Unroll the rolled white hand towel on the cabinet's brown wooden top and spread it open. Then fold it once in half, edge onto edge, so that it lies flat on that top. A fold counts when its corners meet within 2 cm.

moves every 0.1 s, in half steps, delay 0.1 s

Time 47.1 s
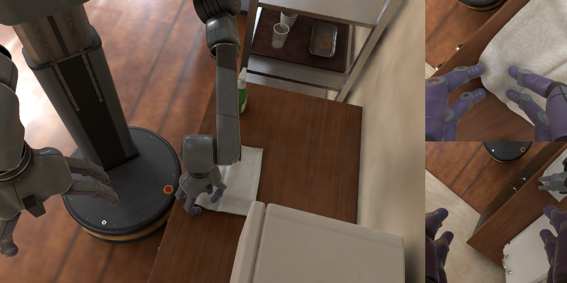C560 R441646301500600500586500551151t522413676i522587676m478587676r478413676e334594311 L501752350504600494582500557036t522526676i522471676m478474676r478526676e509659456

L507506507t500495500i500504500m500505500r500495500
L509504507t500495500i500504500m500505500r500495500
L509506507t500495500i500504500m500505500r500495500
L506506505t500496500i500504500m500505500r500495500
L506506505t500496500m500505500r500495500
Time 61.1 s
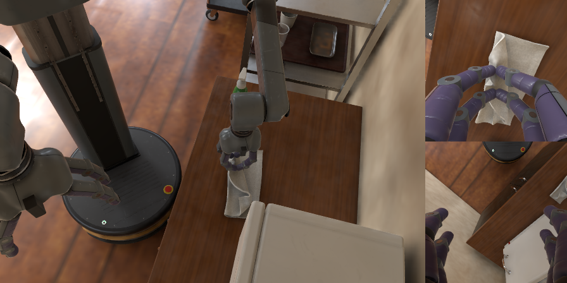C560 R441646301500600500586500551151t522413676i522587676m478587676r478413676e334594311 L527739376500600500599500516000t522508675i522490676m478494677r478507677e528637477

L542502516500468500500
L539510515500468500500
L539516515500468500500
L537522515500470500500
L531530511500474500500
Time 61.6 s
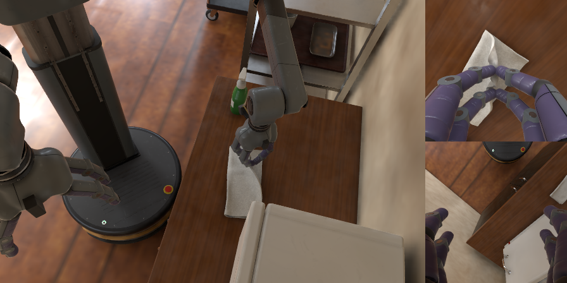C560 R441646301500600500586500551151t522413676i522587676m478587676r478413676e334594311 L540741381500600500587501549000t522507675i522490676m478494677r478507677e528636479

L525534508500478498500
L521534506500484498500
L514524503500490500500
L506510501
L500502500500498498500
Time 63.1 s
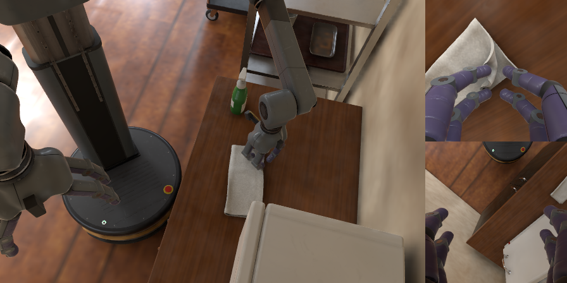C560 R441646301500600500586500551151t522413676i522587676m478587676r478413676e334594311 L548749384500600500578500562023t522522676i522480676m478481676r478519676e527638479

Lt500498500
Li500501500
L500496500t500503500i500497500m500496500r500504500
L502482502t500512500i500488500m500487500r500512500
L504464504t500513500i500487500m500486500r500513500
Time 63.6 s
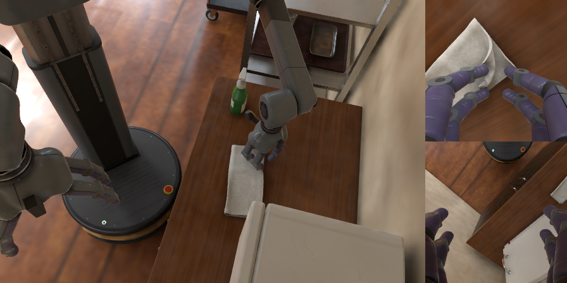C560 R441646301500600500586500551151t522413676i522587676m478587676r478413676e334594311 L548747384500600500578500562030t522525676i522476676m478476676r478524676e527637479

L506452505500500502500r500510500
L509444507
L517438513
L524434520
L528432524
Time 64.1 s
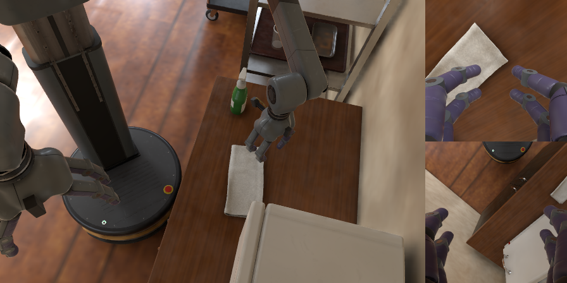C560 R441646301500600500586500551151t522413676i522587676m478587676r478413676e334594311 L552731387500600500578501562049t522534676i522466676m478465676r478534676e532627485

L530436523
L524450520
L517466513
L508482505
hold
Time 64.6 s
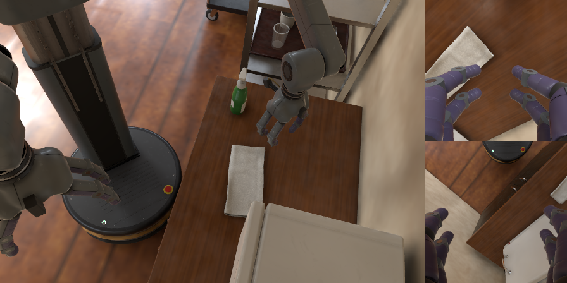C560 R441646301500600500586500551151t522413676i522587676m478587676r478413676e334594311 L557720392500600499578501562049t522534676i522466676m478465676r478534676e535617489

hold
L492518495
L481538488
L470556481
L464568475500500498500
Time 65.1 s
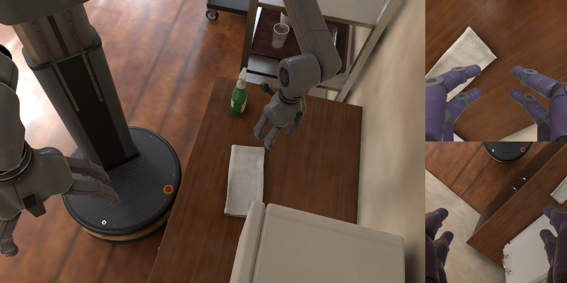C560 R441646301500600500586500551151t522413676i522587676m478587676r478413676e334594311 L554727389499600500578501562049t522534676i522466676m478465676r478534676e533623486

L460576473
L462572473
L470558479
L479548488
L489538493
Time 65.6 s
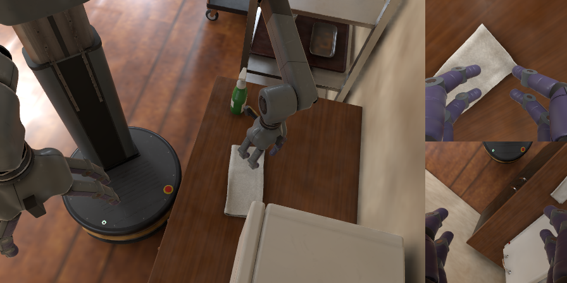C560 R441646301500600500586500551151t522413676i522587676m478587676r478413676e334594311 L545744383500600500578500563049t522534676i522466676m478465676r478534676e528636479

L496532496
L500528500
L498526500
L500516502
hold
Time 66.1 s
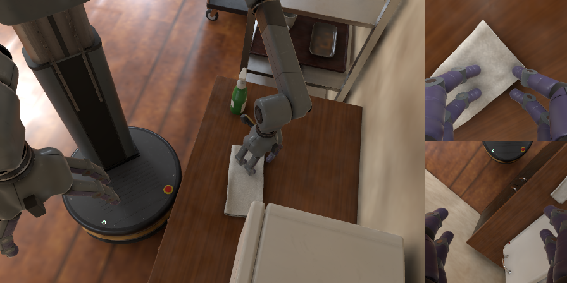C560 R441646301500600500586500551151t522413676i522587676m478587676r478413676e334594311 L544751383500600500578500562049t522534676i522466676m478465676r478534676e526640477

Li500499500
Lt500501500
L500500500
L500482500
L500458502
L502440504502500498500
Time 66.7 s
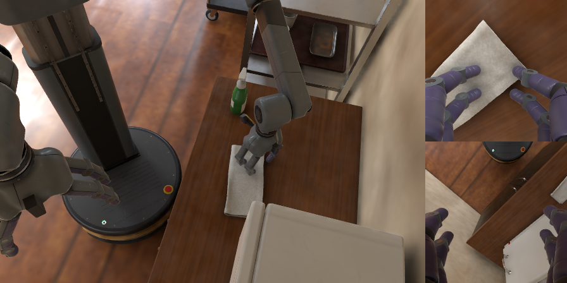C560 R441646301500600500586500551151t522413676i522587676m478587676r478413676e334594311 L544749383500600500578500562050t522535676i522465676m478465676r478534676e527638479

L507430507
L521420516
L534414527
L541414531
L539418531
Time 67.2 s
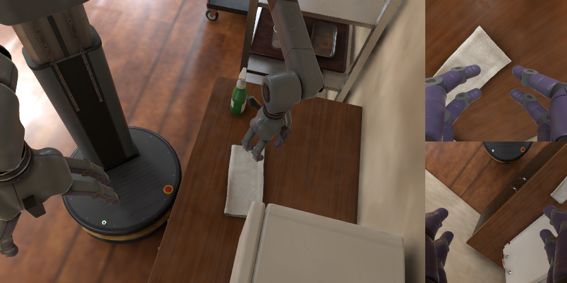C560 R441646301500600500586500551151t522413676i522587676m478587676r478413676e334594310 L549730386501600500578499563050t522535676i522465676m478465676r478534676e532627485

L530434525
L520454518
L511478507
L504494502
L500500500
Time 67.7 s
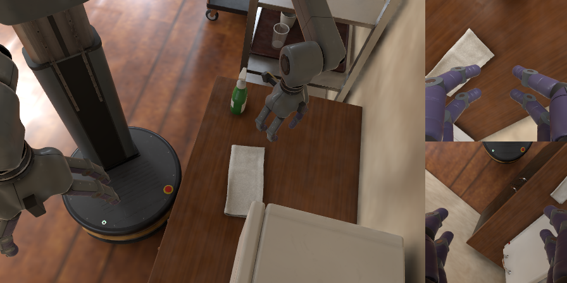C560 R441646301500600500586500551151t522413676i522587676m478587676r478413676e334594311 L556715392501600500578499562050t522535676i522465676m478465676r478534676e536613490

hold
hold
hold
hold
hold
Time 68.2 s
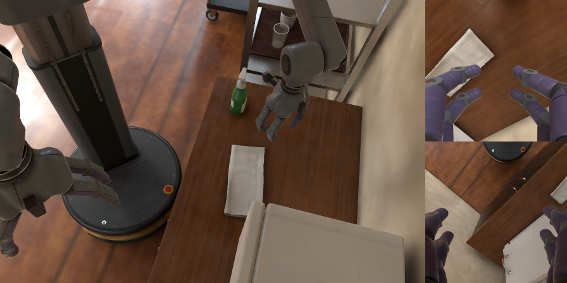C560 R441646301500600500586500551151t522413676i522587676m478587676r478413676e334594311 L556715392501600500578499562050t522535676i522465676m478465676r478534676e536613490

hold
hold
hold
hold
hold
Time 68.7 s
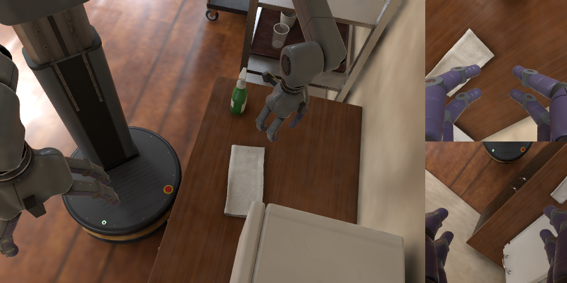C560 R441646301500600500586500551151t522413676i522587676m478587676r478413676e334594311 L556715392501600501578499562050t522535676i522465676m478465676r478534676e536613490

done
